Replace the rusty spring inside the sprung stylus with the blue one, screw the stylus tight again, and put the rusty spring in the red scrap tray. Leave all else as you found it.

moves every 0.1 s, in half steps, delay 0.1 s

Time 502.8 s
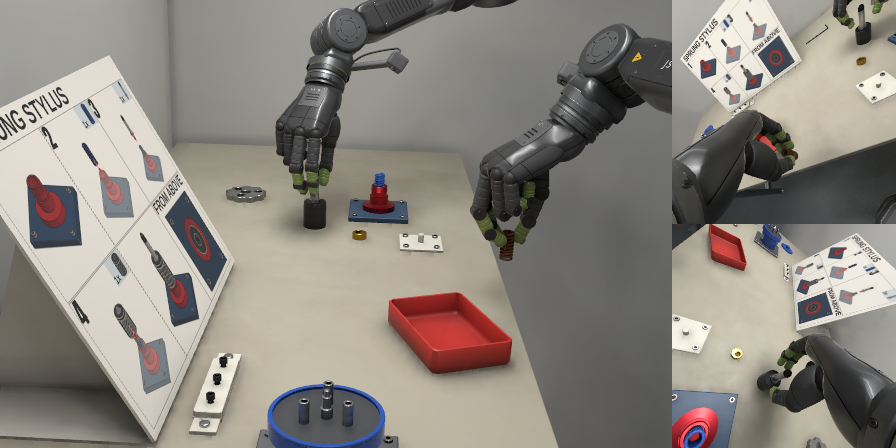C519 R494590556500600500460500408034t516522624i523572625m507572625r490540566l479540559e564518619 L551584489500600500599500511008t515466624i524444625m506442625r490458558l478459553e606532419

Lt500493498r500500499
Rt499504500i500495500m500495500
R502500500
R502502500t500504500i500495500m500495500 Lt501492498m500505498
R504502502t500504500i500495500m500495500
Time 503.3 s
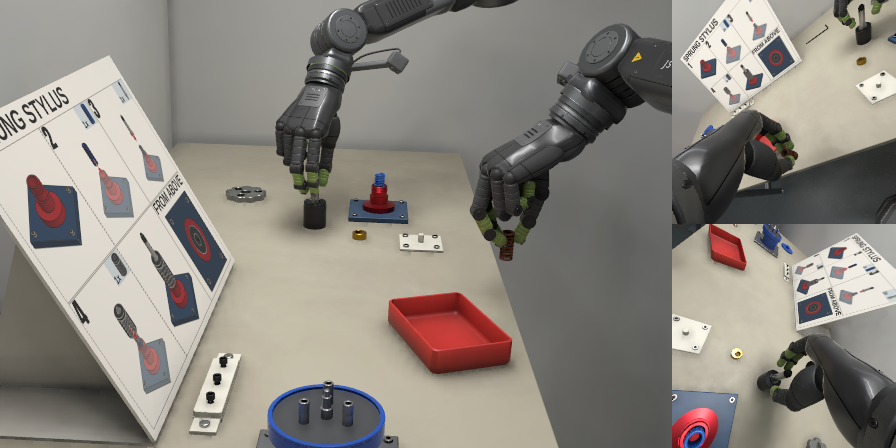C519 R494590556500600500460500408030t515524624i523569625m507569625r490540566l479540559e564518619 L551584489500600500599500511008t515466624i524444625m506442625r490458557l478459552e606532419

R504502502i500495500m500495500 Lr500499499l500499499
Rt500504500i500495500m500495500
Rt500504500i500495500m500495500
Rt500504500i500495500m500495500
Rt500504500i500495500m500495500
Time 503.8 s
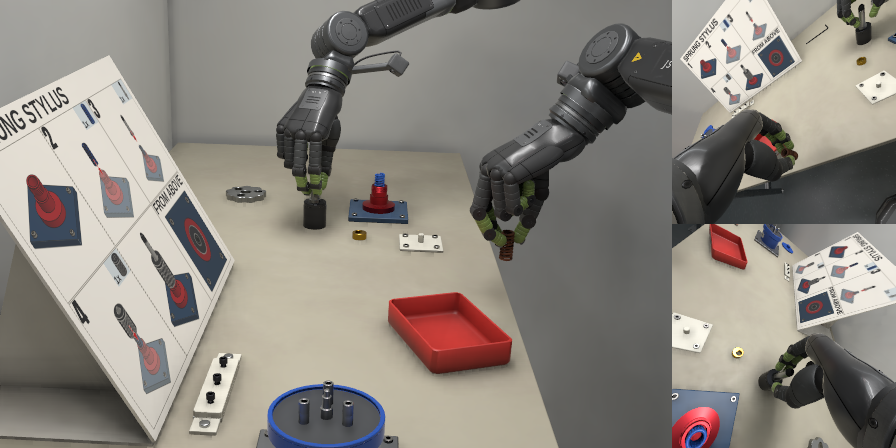C519 R495591556500600500460500408016t515530624i523561625m507561625r490540566l479540559e564518619 L551584489500600500599500511008t515466624i524444625m506442625r490457556l478458551e606532419

Rt500504500i500495500m500494500
Rt500504500i500495500m500494500
Rt500504500i500494500m500496500
Rt500502499i500498499m499498498
Rt500507497i499498498m499497497r500500498l500500499
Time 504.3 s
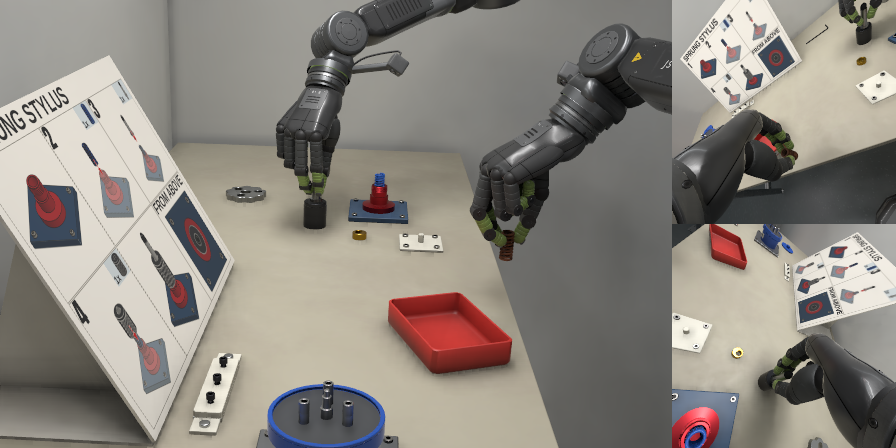C519 R494591556500600500460500408006t515534625i524554626m507555626r490540566l479540559e564518619 L551584489500600500599500511008t515466624i524444625m506442625r490457556l478458551e606532419

Rt501508497m499496497r500500497l500500497
Rt500506498m500497499
Rt500505499r500500497
Rr500500497l501501498
Rl501501498
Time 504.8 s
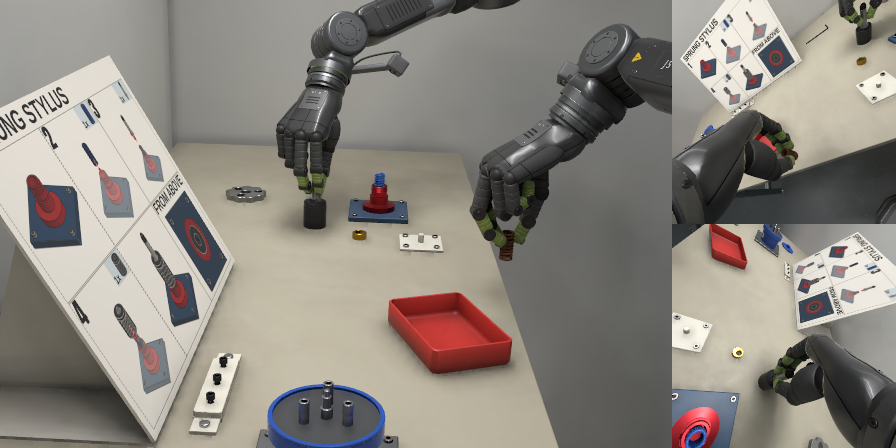C519 R494591556500600500460500408005t515535624i523555625m506555625r490540563l478540557e564518619 L551584489500600500599500511008t515466624i524444625m506442625r490457556l478458551e606532419

hold
Rr500501498l500500498
R502498498
hold
hold
R502492500
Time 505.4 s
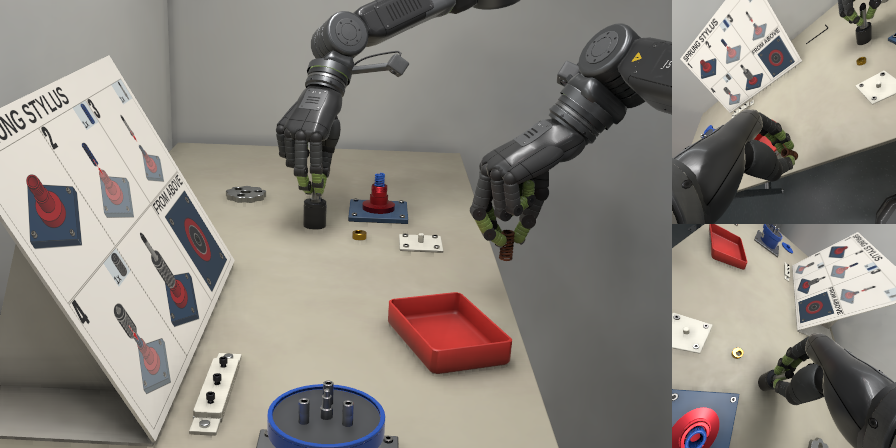C519 R494591556500600500460500408005t515535624i523555625m506555626r490541559l478540553e564518619 L551584489500600500599500511008t515466624i524444625m506442625r490457556l478458551e606532419

R502488500
R502484500
R502486500
R502484502
R502484502
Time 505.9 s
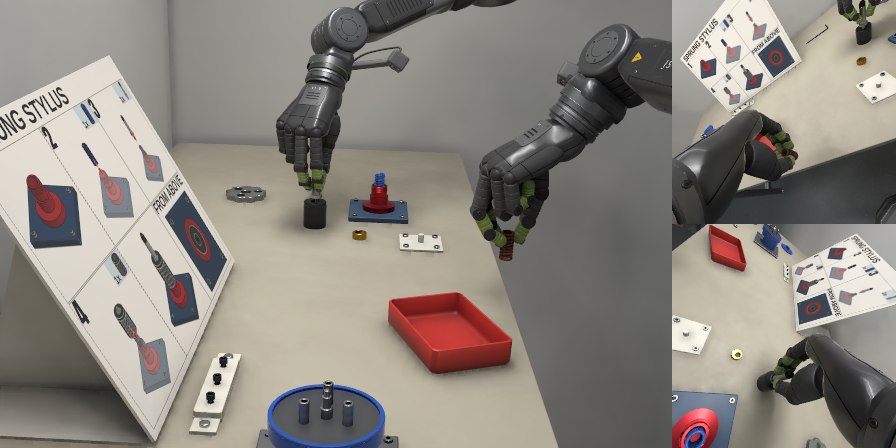C519 R494589556500600500460500408005t515535624i523555625m506555626r490541559l478540553e564517619 L551584489500600500599500511008t515466624i524444625m506442625r490457556l478458551e606532419

R500484502
R500486500
R500484500
R502482500
R504474500e498484502
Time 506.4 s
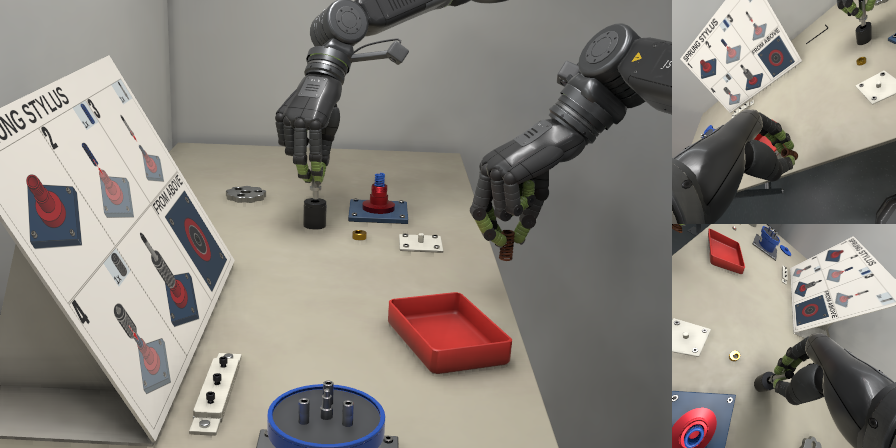C519 R494586556500600500460500408005t515535624i523555625m506555626r490541559l478540553e564516620 L551584489500600500599500511008t515466624i524444625m506442625r490457556l478458551e606532419

R504466500e500476504
R508456502e502470510
R514452506e505470518
R525458517e511474532
R535470525t499505499i500498500r500501499e519474543
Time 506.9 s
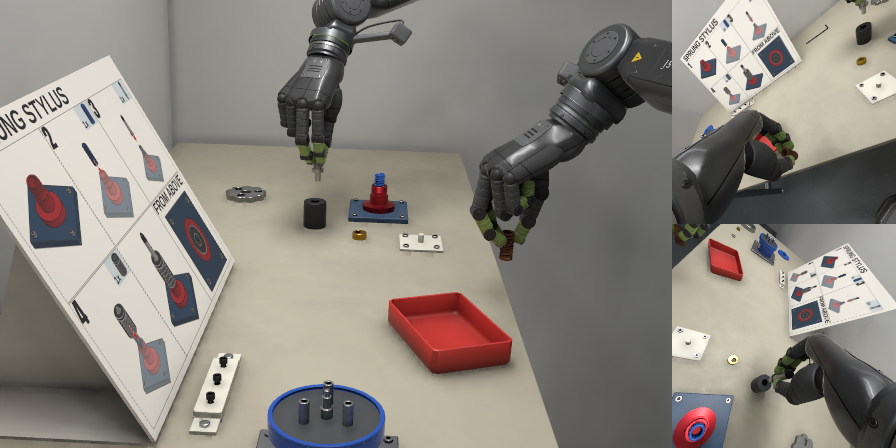C519 R495579556500600500460500408005t515535624i523555625m506555626r490541559l478540553e564510622 L551584489500600500599500511008t515466624i524444625m506442625r490457556l478458551e606532419

R545486532
R547492532
R549498530
R549498530
R549496528
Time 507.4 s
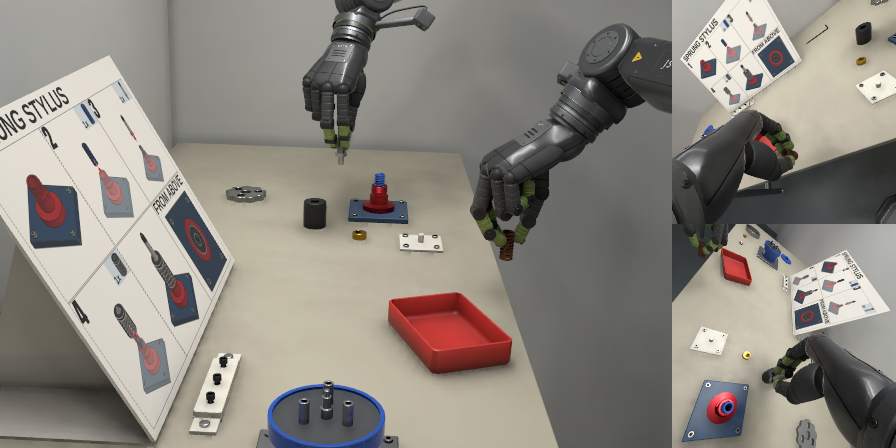C519 R504575563500600500460500408005t515535624i524554626m506555626r490542558l478540553e570506633 L552584489500600500599500511008t515466624i524444625m506442625r490457556l478458551e606532419

R547496530
R547500530t499506498m500496498l500501500
R545504530e529492537
R537510523r500501499l500501499e521496527
R526514515i499497499e512500514
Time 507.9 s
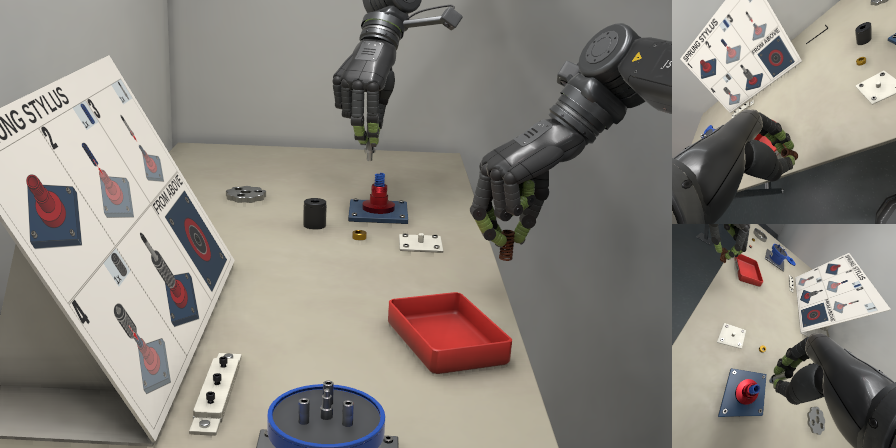C519 R515576570500600500460500408004t515535624i524554626m507555626r490542558l478541553e577504644 L551584489500600500599500511008t515466624i524444625m506442625r490457556l478458551e606532419

R516518507
R508514502t499507498
R504510500
R502504500t500507498
hold
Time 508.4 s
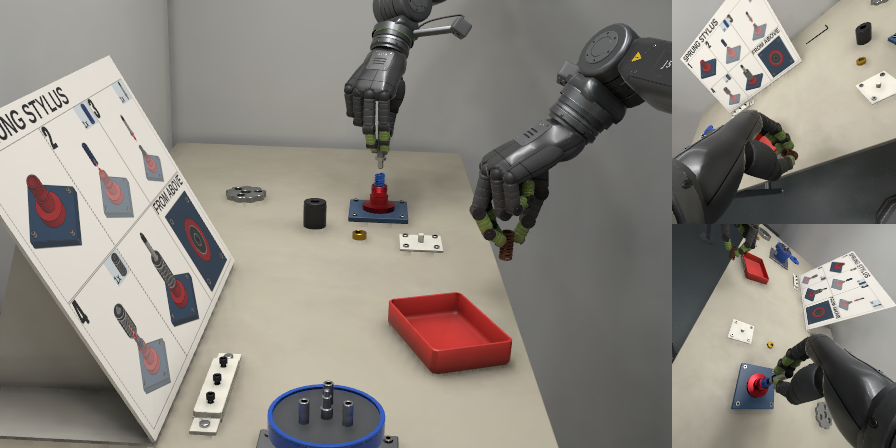C519 R518579572500600500460500408004t515535624i523554625m507555626r490542558l478541552e579505646 L551584489500600500599500511008t515466624i524444625m506442625r490457556l478458551e606532419

hold
R502498498
R502500498498500500500
hold
R502500500
R500500500498500502500
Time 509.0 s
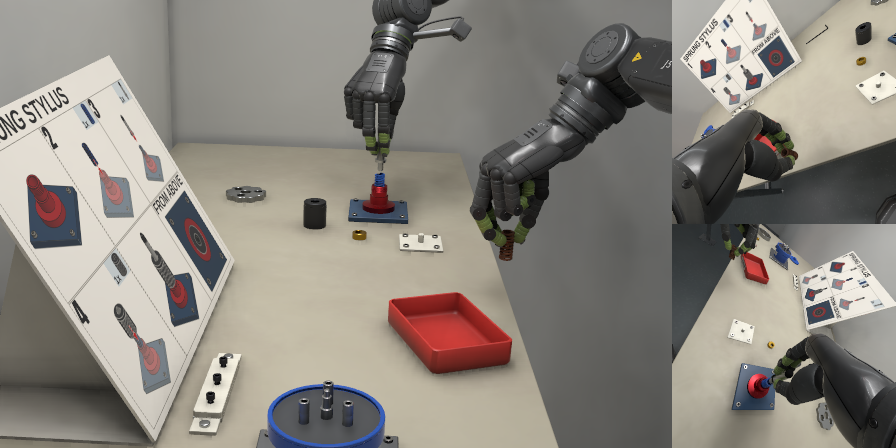C519 R518580572500600499460500408004t515535624i523554625m507555626r490542558l478541552e579506646 L551584489500600500599500511008t515466624i524444625m506442625r490457556l478458551e606532419

hold
R502500500498500502500
R502500500498500500500
R502500500498500500500
R502500502498500500500
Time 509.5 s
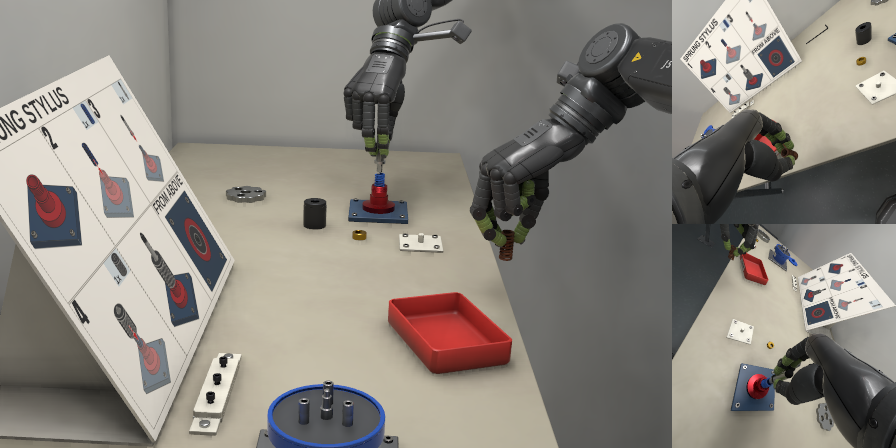C519 R518580572499600498460498408004t515535624i523554625m507555626r490542558l478541552e579506646 L551584489500600500599500511008t515466624i524444625m506442625r490457556l478458551e606532419

hold
hold
hold
R502498498
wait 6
R504498500
hold
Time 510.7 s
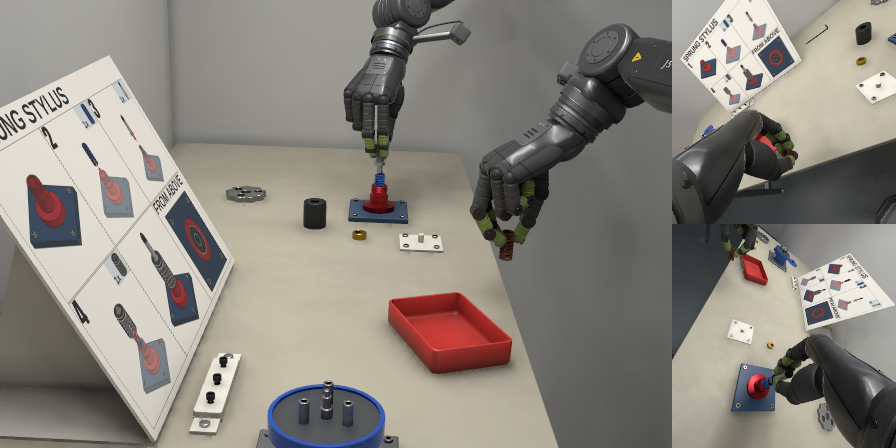C519 R518581572500600497460497408004t515535624i523554625m507555626r490542558l478541552e579507646 L551584489500600500599500511008t515466624i524444625m506442625r490457556l478458551e606532419

hold
R502500500
hold
R500500500
hold
R502500500
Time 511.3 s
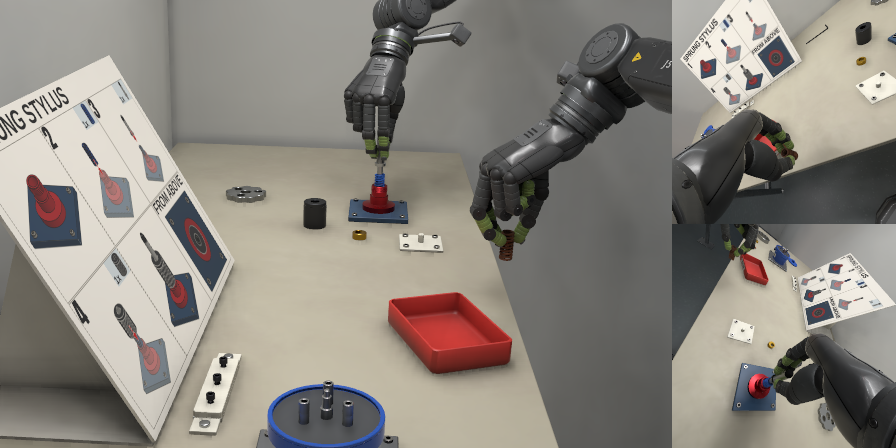C519 R518581572500600497460497408004t515535624i523554625m507555626r490542558l478541552e579507647 L551584489500600500599500511008t515466624i524444625m506442625r490457556l478458551e606532419

hold
R502500500
R502500500
hold
hold
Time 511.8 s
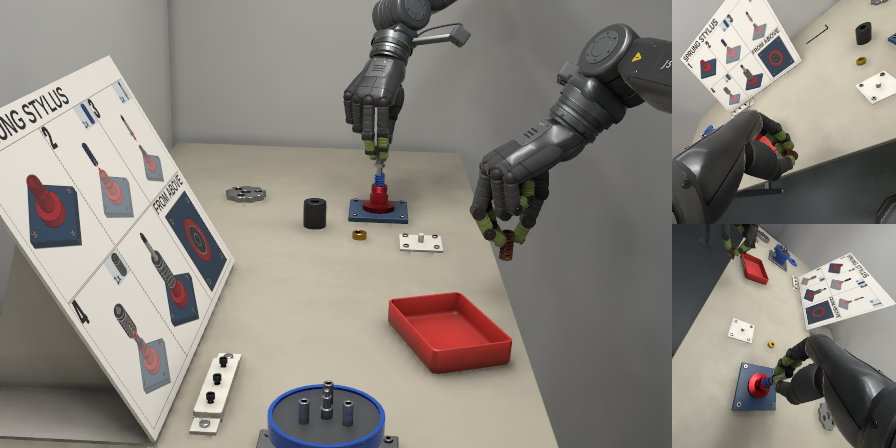C519 R518582572500600497460497408004t515535624i523554625m507555626r490542558l478541552e579508646 L551584489500600500599500511008t515466624i524444625m506442625r490457556l478458551e606532419

hold
R502500498
R502502498
hold
R502502500
R502502500t501507498m499495498r500500499
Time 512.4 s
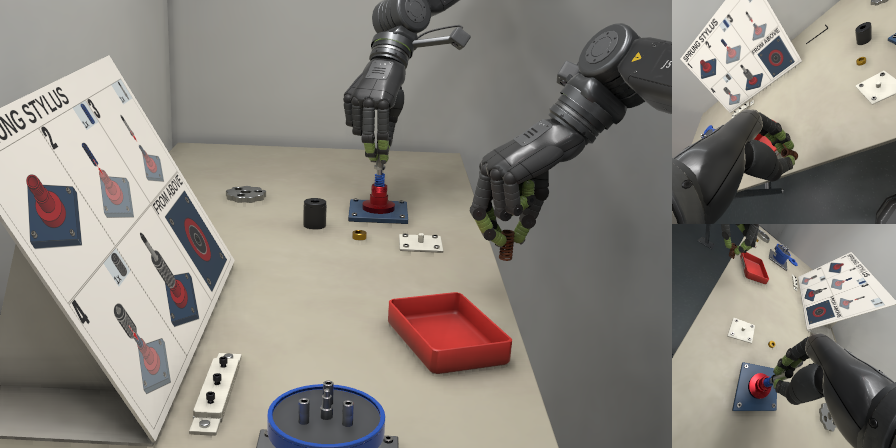C519 R518583572500600497460497408004t515535624i523554625m507555626r490542558l478541552e579508646 L551584489500600500599500511008t515466624i524444625m506442625r490457556l478458551e606532419

hold
R502500498
R502502498t501506498i500498499m500497498
Rr500500501
R502502500t500505498
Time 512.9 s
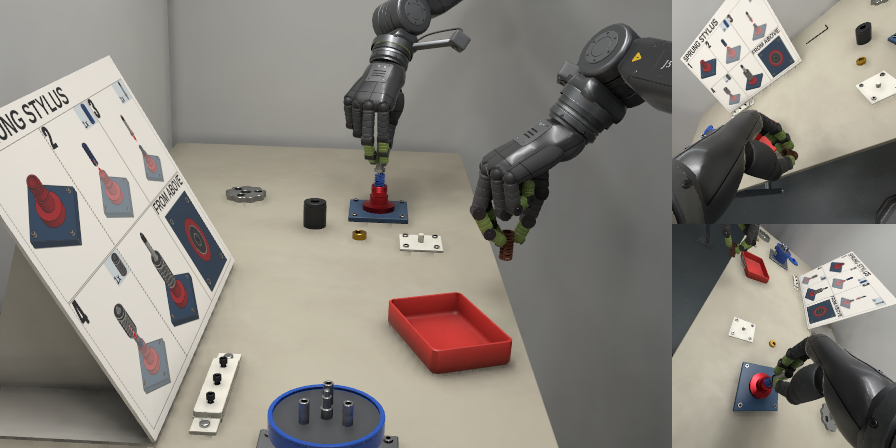C519 R518584572500600497460497408004t516535624i523554625m506554625r490542557l478541552e579508646 L551584489500600500599500511008t515466624i524444625m506442625r490457556l478458551e606532419

R502500500l501499501
R502502500
hold
R502502498
hold
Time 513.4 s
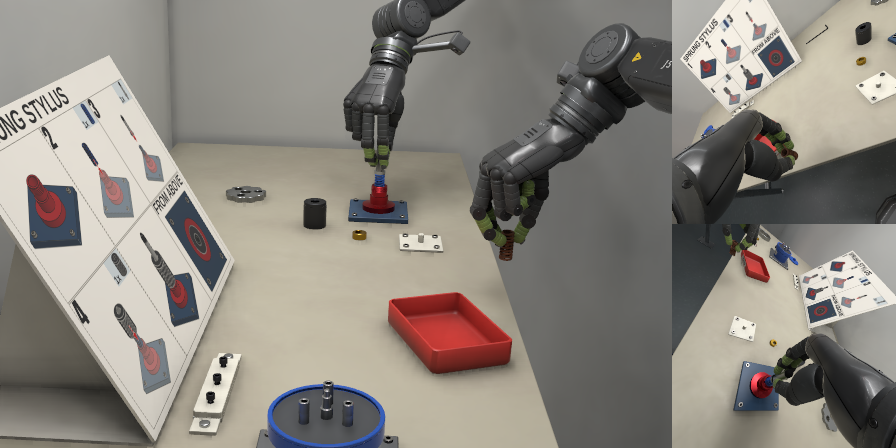C519 R518585572500600497460497408004t516535624i524554625m506555625r490542558l479541553e579509646 L551584489500600500599500511008t515466624i524444625m506442625r490457556l478458551e606532419

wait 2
Rt500503500i500499500m500498500
Rt500501500i500500501m500499500
Rt500499500i500501500m500501500
Rt500498499i500502499m500502499
Rt500498499i500503499m500503499
Rt500497500i500504500m500503500
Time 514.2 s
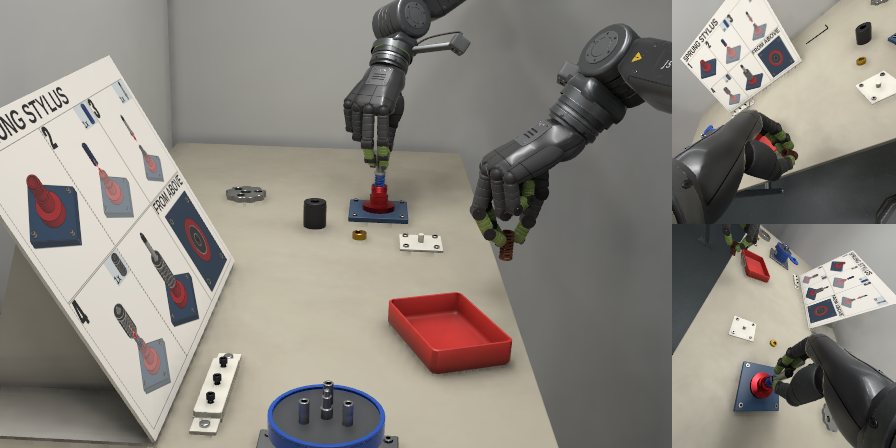C519 R518585572500600497460497408007t516534624i524555625m506556625r490542558l479541553e579509646 L551584489500600500599500511008t515466624i524444625m506442625r490457556l478458551e606532419

Rt500491501i500511501m500511501r500499502l500500502
Rt500486501i500515501m500516501r500499505l500499504
Ri500514500m500514500r500499504
Rt499494500r500500503l500500503
R502498500m500503500r500500502l500500502
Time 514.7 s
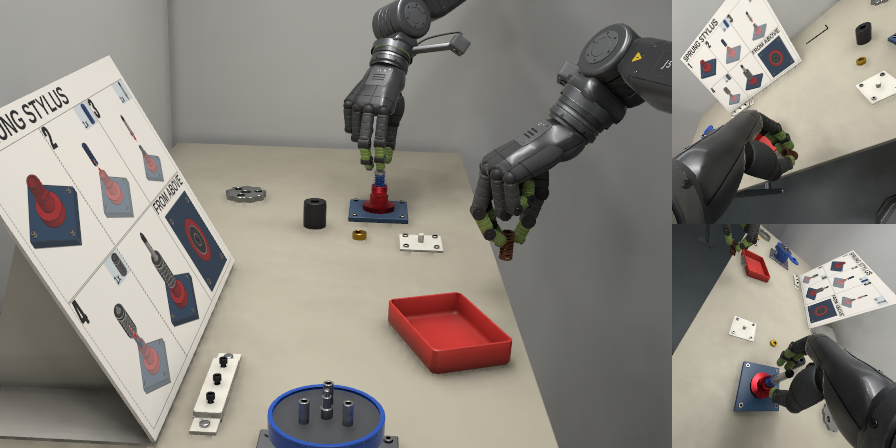C519 R518585572500600497460497408037t516520624i524572626m506573625r490541562l478540557e579509646 L551584489500600500599500511008t515466624i524444625m506442625r490457556l478458551e606532419

hold
Rr500500502l500500501
Rl500500501
hold
Rr500499501
hold
Rl501499501
hold
R502496500t500497500i500503500m500503500
R502490500504500500500t500495500i500505500m500505500
R502480498506500500500
R502470498
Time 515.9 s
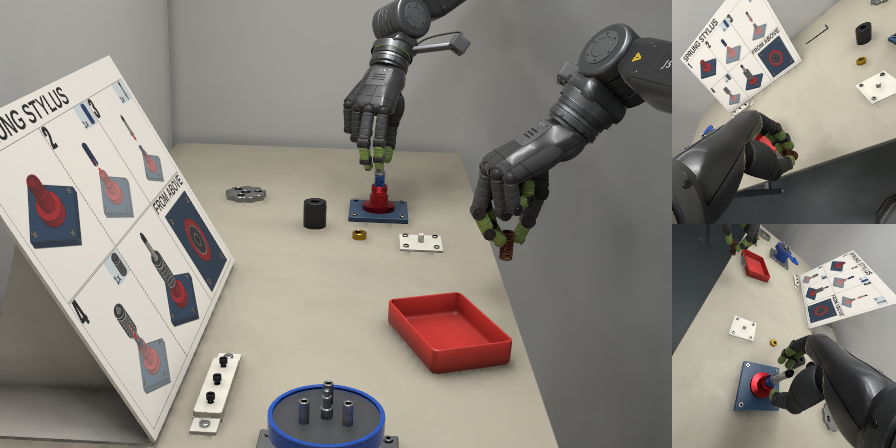C519 R518585572500600497460497408044t515517624i524577625m506577626r490540566l479539560e579509646 L551584489500600500599500511008t515466624i524444625m506442625r490457556l478458551e606532419

R502460498e502474502
R500446500
R496436498
R484440489500498498500
R471450477500496498500
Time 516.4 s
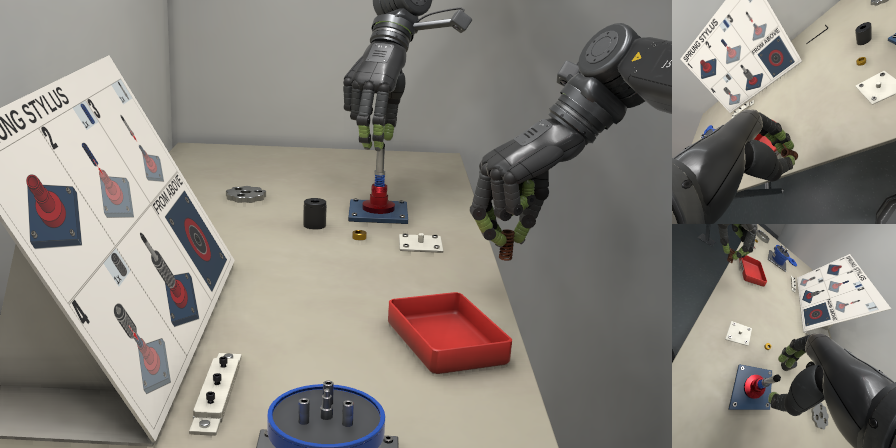C519 R518575572499600500460499408049t515515624i524579625m507579625r490540566l479539560e579503646 L551584489500600500599500511008t515466624i524444625m506442625r490457556l478458551e606532419

R455470468502494500500
R447486464500494500500
R445496462500494500500
R445496460500494500500e458508437
R447496460500494502500
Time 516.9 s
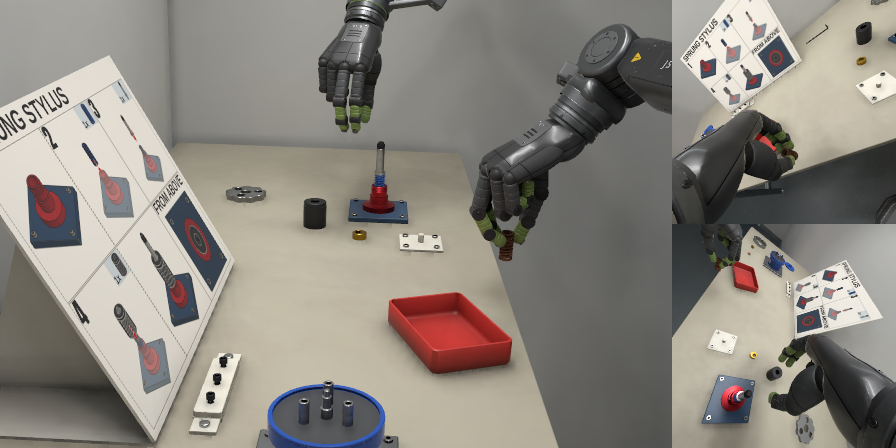C519 R509569566500600500463500407049t515515624i524579625m506579625r490540566l479539560e572504637 L551584489500600500599500511008t515466624i524444625m506442625r490457556l478458551e606532419

R447500464500494502500
R455516468
R461534475500496500500
R478552485
R490560494
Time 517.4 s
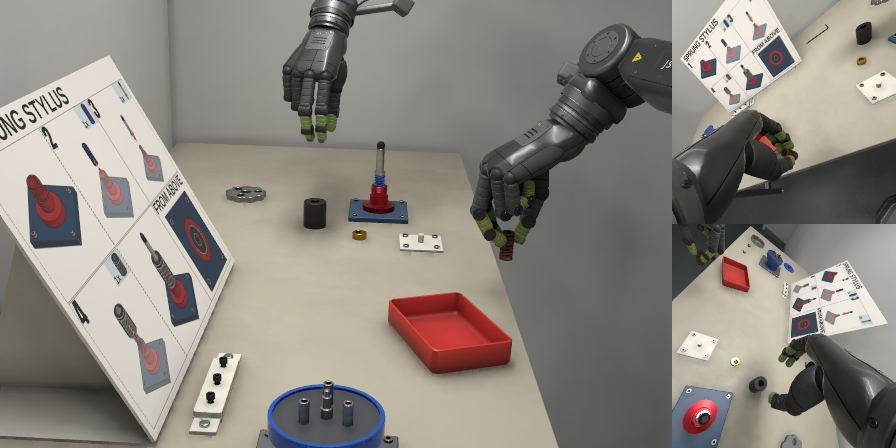C519 R497570557500600500468500405049t515515624i524579625m506579625r490540566l479539560e564508622 L551584489500600500599500511008t515466624i524444625m506442625r490457556l478458551e606532419

R502566500
R502564500e497532484
R504558500
R502548500
R504536500
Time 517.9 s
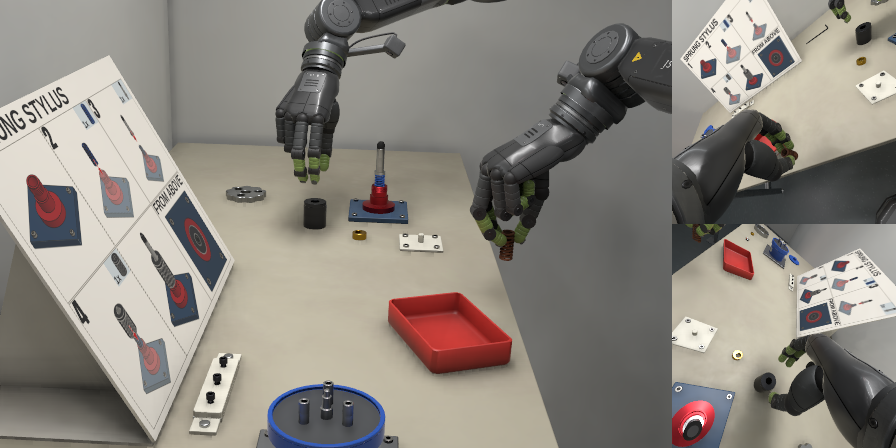C519 R494585556501600500469500405049t515515624i524579625m506579625r490540566l479539560e563516618 L552584489500600500599500511008t515466624i524444625m506442625r490457556l478458551e606532419

R502522500
R502510500
hold
hold
hold
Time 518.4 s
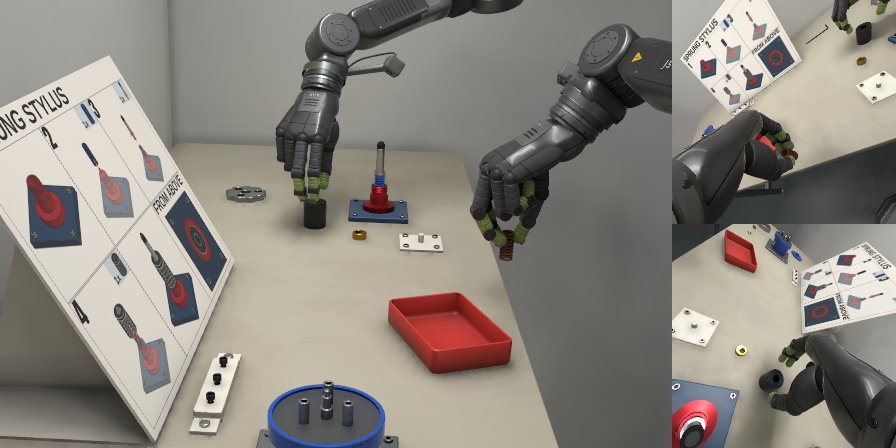C519 R494592556500600500469500405049t515515624i524579625m506579625r490540566l479539560e563520616 L551584489500600500599500511008t515466624i524444625m506442625r490457556l478458551e606532419

R502504500
R502510500
R504516500
R504516498
R504514498
R502512498
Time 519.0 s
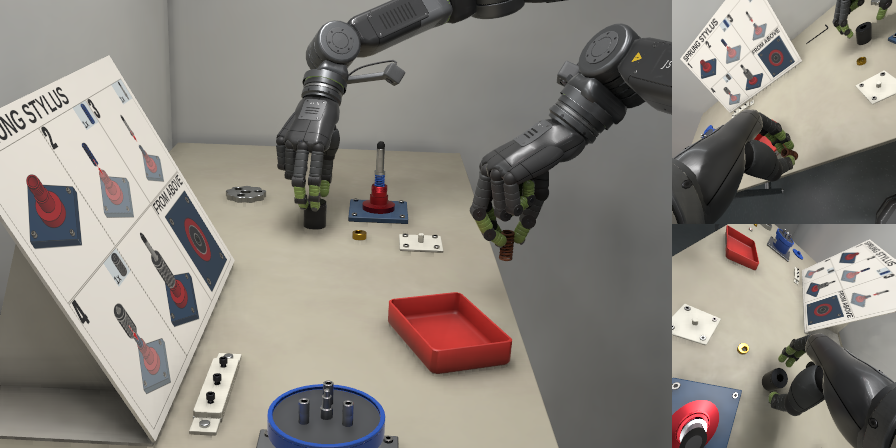C519 R495595556500600500469500405049t515515624i524579625m506579625r490540566l479539560e563522616 L551584489500600500599500511008t515466624i524444625m506442625r490457556l478458551e606532419

R502514500
R502514500
R502516500
R500512500
R502508500
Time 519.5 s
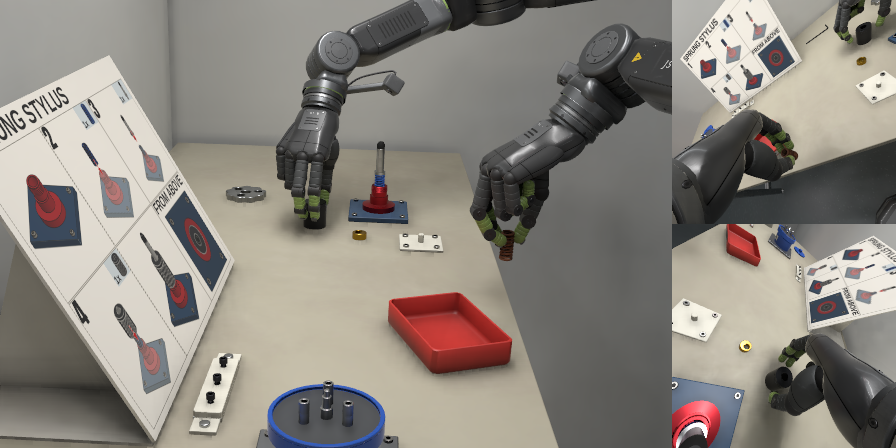C519 R495599555500600500469500405049t515515624i524579625m506579625r490540566l479539560e563524614 L551584489500600500599500511008t515466624i524444625m506442625r490457556l478458551e606532419

R502502500
hold
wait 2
Rt500506500i500495500m500495500
hold
Rt500506500i500495500m500495500
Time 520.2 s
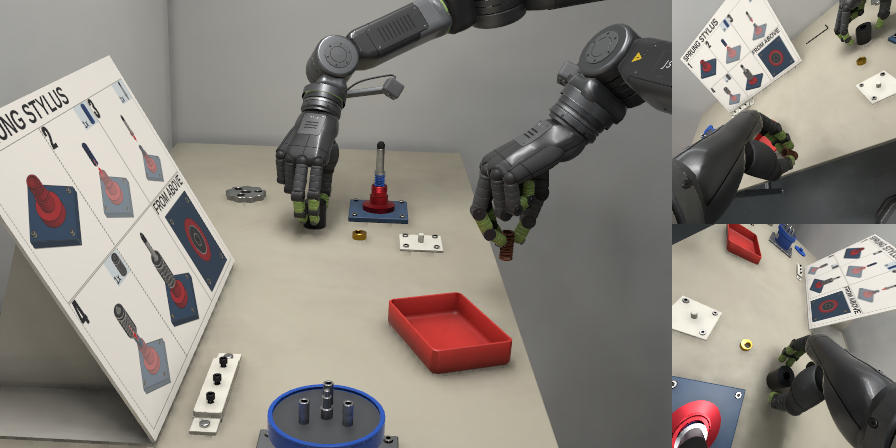C519 R495600555500600500469500405048t515516624i524578625m506578625r490540566l479539560e564525614 L551584489500600500599500511008t515466624i524444625m506442625r490457556l478458551e606532419

Rt500504500i500495500m500495500
Rt500504500i500495500m500495500
Ri500495500m500495500
Rt500504500i500495500m500495500
Rt500504500i500495500m500494500
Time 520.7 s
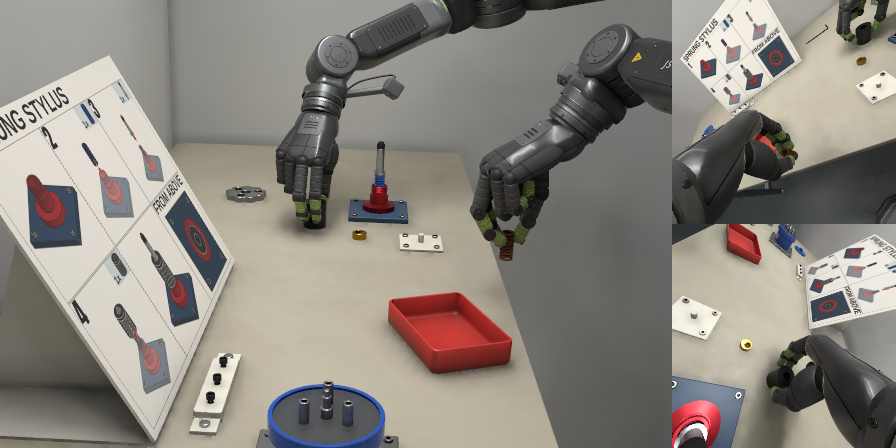C519 R495600555500600500469500405032t515523624i524570625m506570626r490540566l479539560e564525614 L551584489500600500599500511008t515466624i524444625m506442625r490457556l478458551e606532419

Rt500499500i500495500m500499500
Ri500494500m500500499
Rt500505499i499498499m500496498
Rt501514498i499497499m500493498r500500498l500501498
Rt502516496i499497498m500493498r500500497l501500497
